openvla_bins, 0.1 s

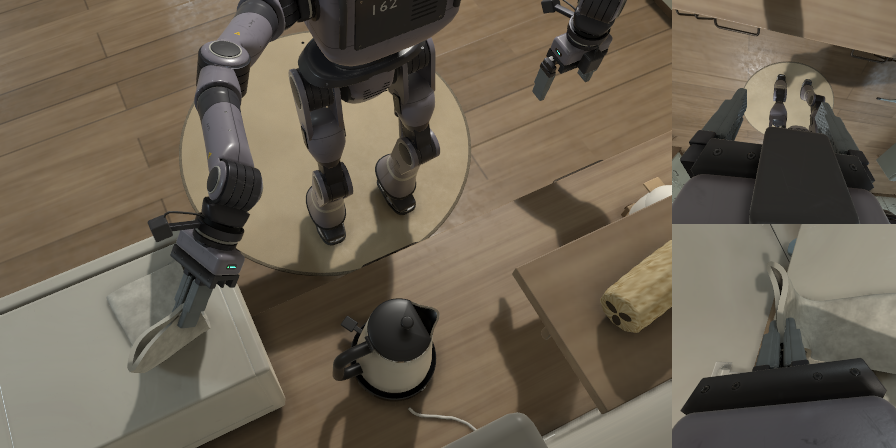R -218 133 888, -39 89 23, -71 -45 54, 8. L 439 -275 1190, 2 44 90, -91 39 -17, 94. Camera 2121, -2 -44 -90

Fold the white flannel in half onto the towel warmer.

122 122 132 126 137 135 16 128 128 128 128 128 128 255
